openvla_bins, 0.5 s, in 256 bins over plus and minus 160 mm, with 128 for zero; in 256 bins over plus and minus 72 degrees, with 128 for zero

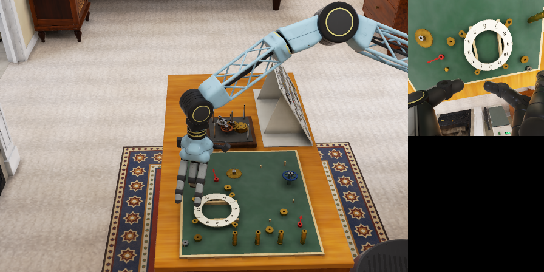R -19 136 1607, 1 80 60, -24 59 -77, 38, tips 0 -36 160, 30 124 157, 0 26 160, -30 124 157. Camera 1205, -1 -79 -61

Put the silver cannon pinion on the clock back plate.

113 182 79 128 112 116 47 128 133 128 128 128 128 128 128 128 128 128 128
